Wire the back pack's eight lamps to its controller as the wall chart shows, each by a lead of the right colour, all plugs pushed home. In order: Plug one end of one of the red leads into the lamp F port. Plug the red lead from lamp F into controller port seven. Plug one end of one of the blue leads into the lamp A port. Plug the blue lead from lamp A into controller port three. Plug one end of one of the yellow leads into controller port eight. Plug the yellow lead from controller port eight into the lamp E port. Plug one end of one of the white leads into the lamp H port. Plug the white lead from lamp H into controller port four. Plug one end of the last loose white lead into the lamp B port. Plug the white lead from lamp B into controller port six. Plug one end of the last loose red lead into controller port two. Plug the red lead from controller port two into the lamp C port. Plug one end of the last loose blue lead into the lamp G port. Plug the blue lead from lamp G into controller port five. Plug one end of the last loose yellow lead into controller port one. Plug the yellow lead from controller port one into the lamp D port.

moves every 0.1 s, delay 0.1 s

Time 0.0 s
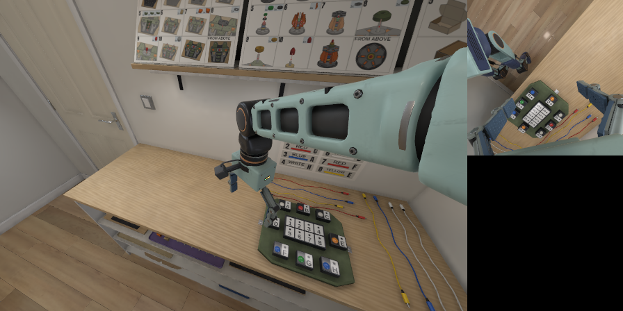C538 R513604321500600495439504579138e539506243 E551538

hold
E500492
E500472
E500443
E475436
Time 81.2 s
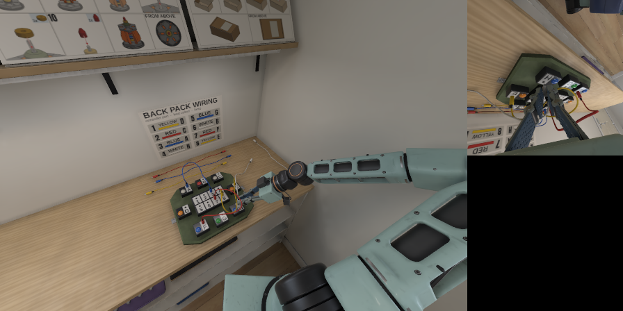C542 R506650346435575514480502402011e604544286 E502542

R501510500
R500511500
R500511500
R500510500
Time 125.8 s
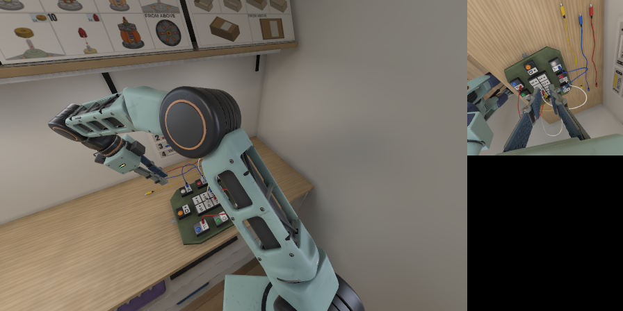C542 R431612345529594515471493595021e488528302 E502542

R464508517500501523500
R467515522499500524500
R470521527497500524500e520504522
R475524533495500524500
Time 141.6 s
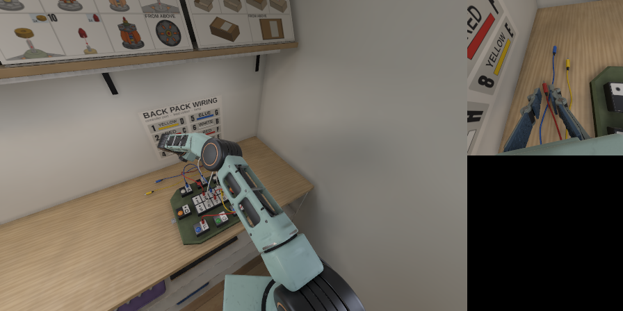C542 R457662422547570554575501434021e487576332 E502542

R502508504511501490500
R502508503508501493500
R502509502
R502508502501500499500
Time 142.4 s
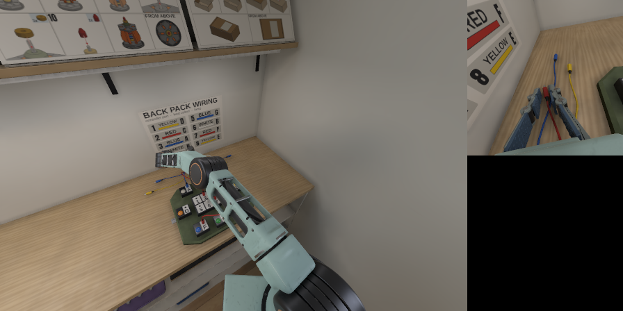C542 R458667424555558561574501433021e481586329 E502542

R500500500500500500479
hold
hold
hold
hold
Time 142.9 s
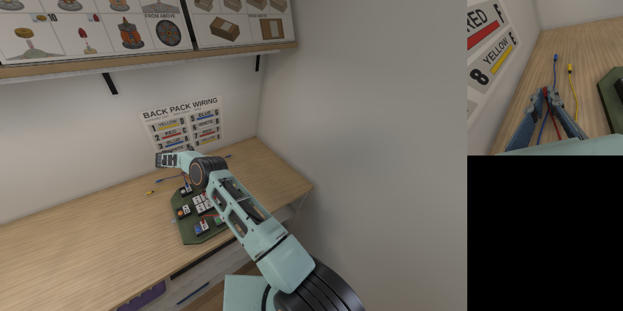C542 R458667424555558561574501433011e481586329 E502542

hold
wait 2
R499496500
R499489501
R501477502497501503500
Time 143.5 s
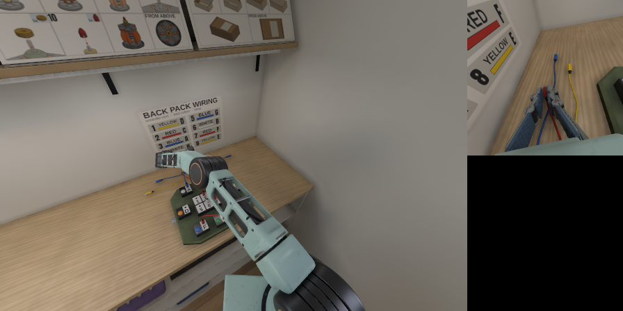C542 R458665424555558561574501433011e481585329 E502542

R503467502493501506500e517473509
R506463502488502511500e526467511
R509465501484503514500
R511469497483503516500
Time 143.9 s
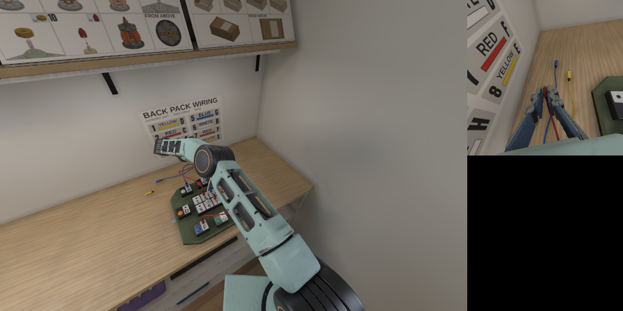C542 R459652424548571552572501431011e490572333 E502542

R512477493483502517500
R512484489483502518500
R513488487482502518500
R514492486482502518500
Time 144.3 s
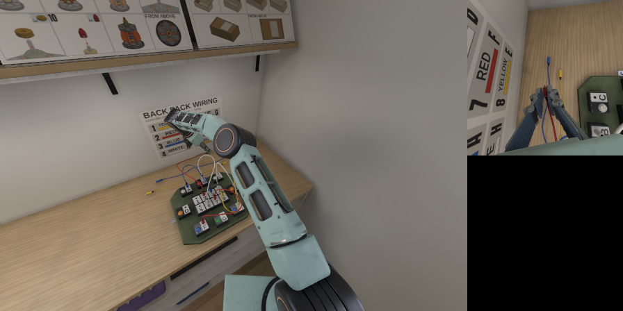C542 R463643420528591530570502428011e507562337 E502542

R515495485482502518500
R515496484483502518500
R515497484483502518500
R515499484483501518500
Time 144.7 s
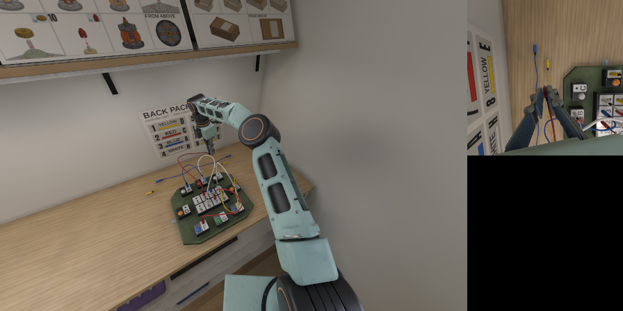C542 R469639411499600502567502426011e523561340 E502542

R515500484482501518500
R515501482482502518500
R515504480482502517500e534522505
R514508477484502516500e537523504
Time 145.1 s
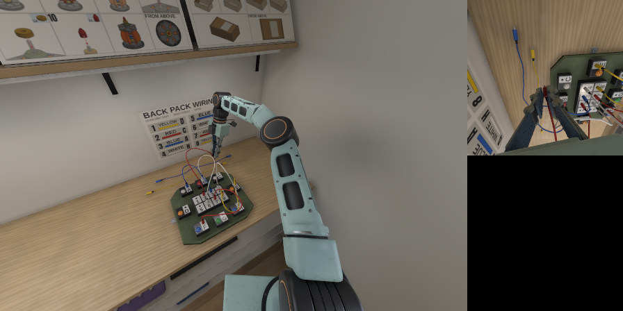C542 R475639403473594478565501424011e538567343 E502542

R513513476486502515500
R511515480490502512500
R508516485493502508500
R504517491496501504500
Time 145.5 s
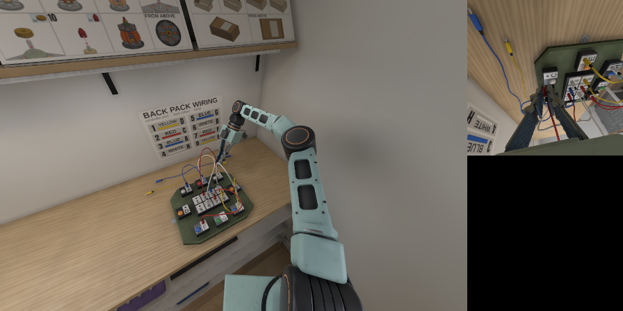C542 R479643395457584466563501422011e553574343 E502542

R501516497
R500512499
R500508500
hold
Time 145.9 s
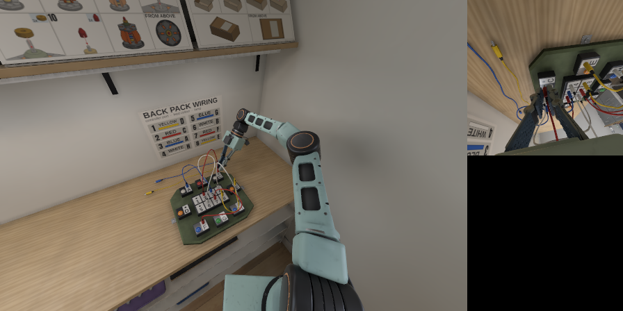C542 R479649393455582464562501422011e554577343 E502542

hold
hold
R501502500499500500500
R501505500
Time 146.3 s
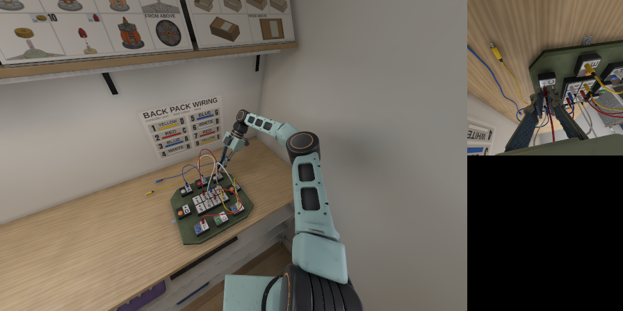C542 R480650393455582464562500422011e553578343 E502542

R500508500
R500509500
R500511499
R500513500
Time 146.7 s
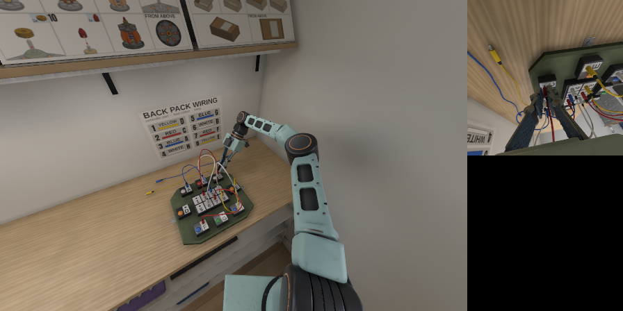C542 R480652394454581464562500422011e553580344 E502542

R500512500
R500507500
R500504500
R500502500
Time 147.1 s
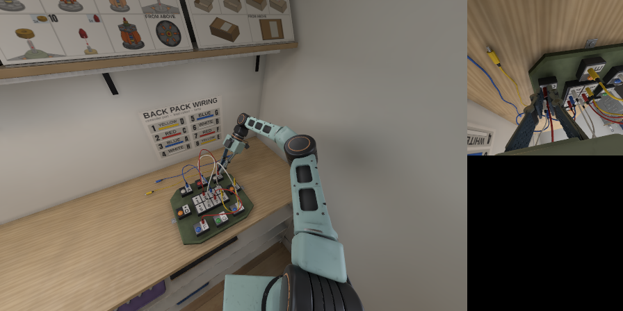C542 R480654394454581463562500422011e553581344 E502542

hold
hold
R500500500
R500499500
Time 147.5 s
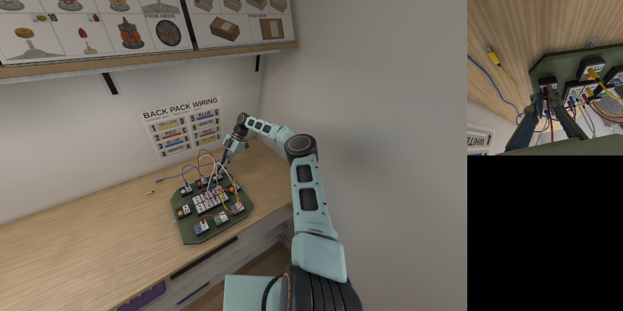C542 R480653393454581464562500422011e553580344 E502542

hold
hold
R500501500
R500503500500500500514
R500503500500500500510
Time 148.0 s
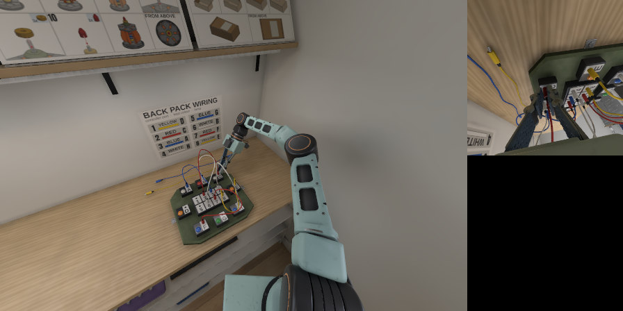C542 R480654393455581464562500422014e553580344 E502542

hold
hold
R501499500
R503493502
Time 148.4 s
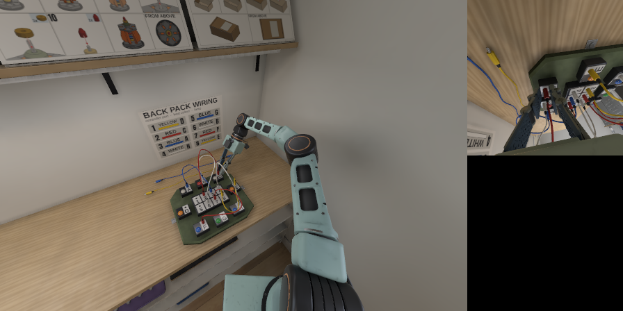C542 R480654393455581464562500422021e553580344 E502542

R505484504
R510472505498502498500
R516463504496506496500
R522453501494512492500
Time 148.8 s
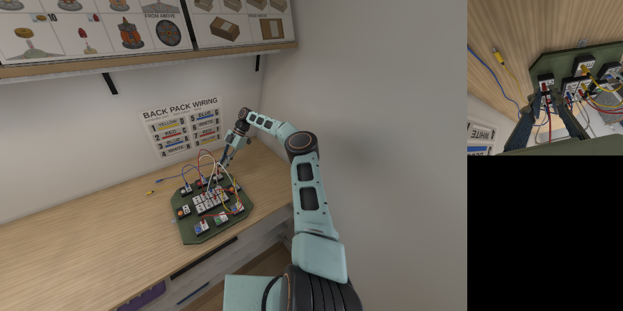C542 R485641395456582464557494418021e553575343 E502542

R526449497491517489500
R525452497489521488500e507473491
R522460499488524488500e505480493
R518468501487525488500
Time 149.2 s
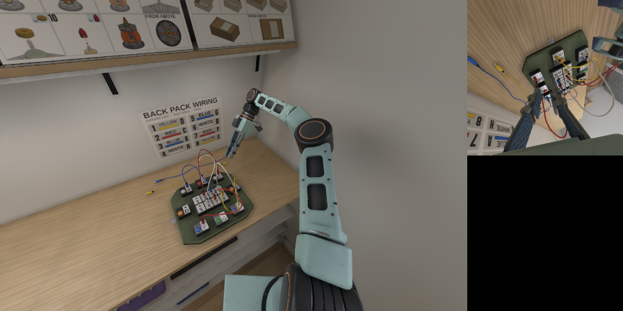C542 R496622395459584465524473407021e556562338 E502542

R513473502487525490500
R507479505488525492500
R503483507489526493500
R498487509489527495500
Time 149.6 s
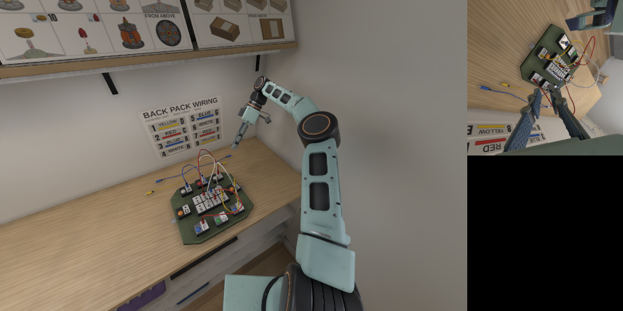C542 R499614398456583466489457410021e556557337 E502542

R494490510489526496500
R489493512490525497500
R483495513490526497500
R479497512491526497500
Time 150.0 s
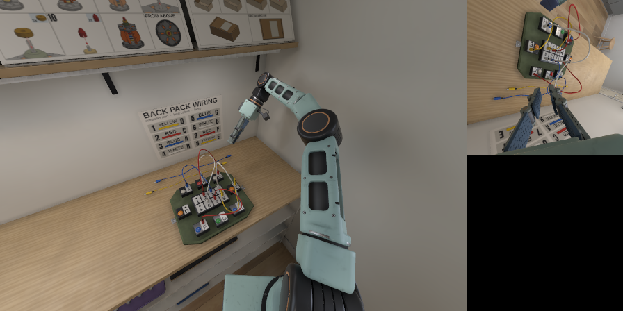C542 R495610403448581472454446430021e555556336 E502542

R476499512491525498500
R473500511492525498500
R471502511492524498500
R468503509492524497500e494492498
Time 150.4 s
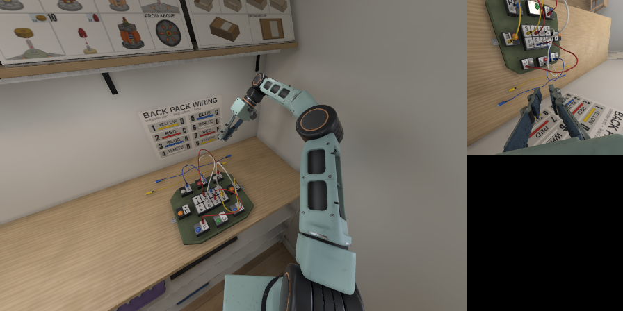C542 R484611409442580482431441459021e553552335 E502542

R467504509491523497500
R465505507491523497500
R464508505491522497500
R463509503491522497500
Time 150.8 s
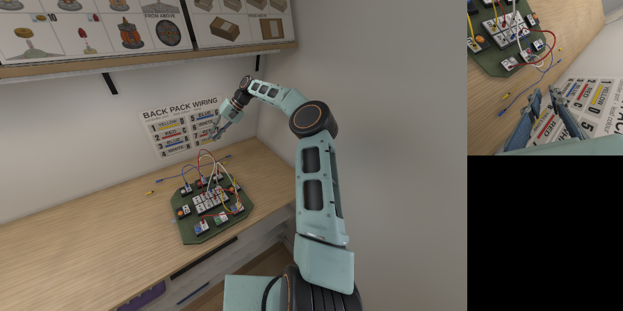C542 R468614412442581491419441498021e547549335 E502542

R464510501490522497500
R464512499488521497500
R463514498487520497500
R463516497486519497500
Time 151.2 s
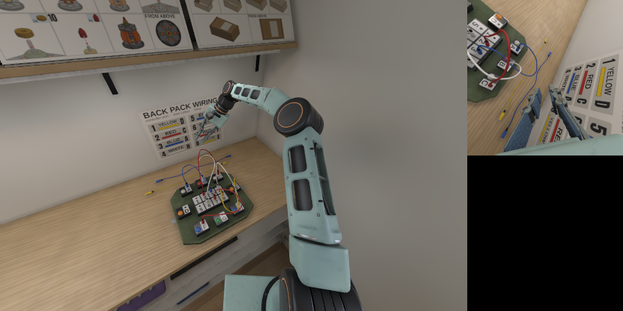C542 R452620411444582494421449534021e536549336 E502542

R464517495484519498500
R466519494483518499500
R466522494481518500500
R467524492480518501500
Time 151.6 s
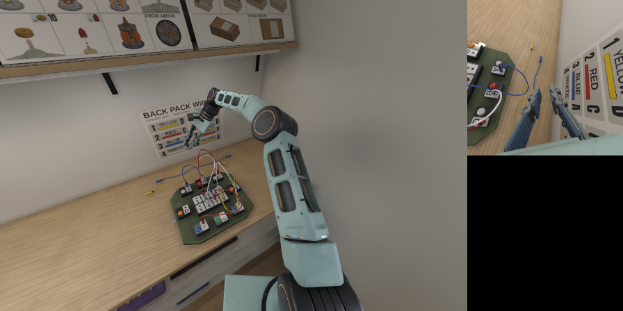C542 R437629407442580487435464566021e523556339 E502542

R467526491479518503500
R469529490479517505500
R471533489479516507500
R472537488480516508500
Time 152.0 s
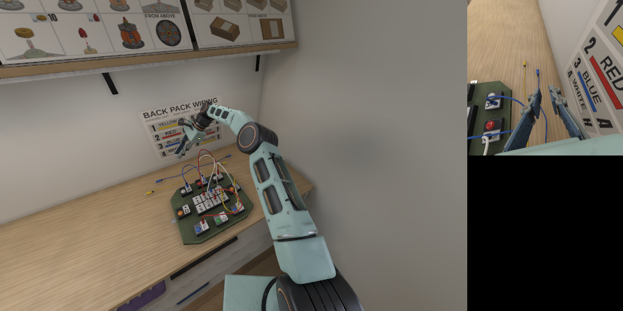C542 R425640402433571479453482587021e515570342 E502542

R473539488481515508500
R478537490485511507500
R483531493490508506500
R489520495495505504500
